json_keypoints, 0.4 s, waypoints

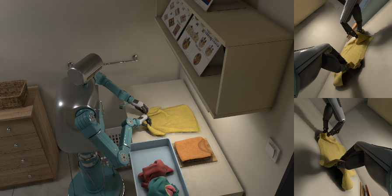R 470 22 45, 49 11 -86, 64 62 45, 0, tips 15 39 126, 18 53 126, 4 48 126. L 470 165 43, 50 -11 -86, -65 61 -45, 0, tips 13 -38 125, 19 -51 126, 4 -50 125. Base. Camera 255 -1419 1378, 12 79 -60, 99 -17 -3
{"right": {"points": [410.7, 9.0, 148.0, 463.6, 16.0, 40.1, 476.4, 28.5, 49.0], "thumb": [15.4, 39.4, 125.6], "index": [18.4, 53.4, 126.4], "middle": [4.3, 48.3, 126.4]}, "left": {"points": [410.1, 177.9, 146.1, 463.1, 171.3, 38.2, 476.2, 159.1, 47.2], "thumb": [13.4, -37.7, 125.3], "index": [18.5, -51.1, 125.6], "middle": [4.1, -50.1, 125.5]}, "base": [0.0, 0.0, 0.000]}

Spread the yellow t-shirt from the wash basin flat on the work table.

{"right": {"points": [404.6, 10.4, 144.1, 457.4, 17.4, 36.1, 470.3, 29.9, 45.0], "thumb": [17.2, 62.2, 116.9], "index": [19.3, 37.3, 120.3], "middle": [4.9, 41.1, 122.6]}, "left": {"points": [404.1, 175.7, 142.1, 457.1, 169.1, 34.2, 470.1, 156.9, 43.2], "thumb": [16.7, -61.0, 116.1], "index": [19.6, -35.5, 118.9], "middle": [4.7, -42.9, 121.8]}}
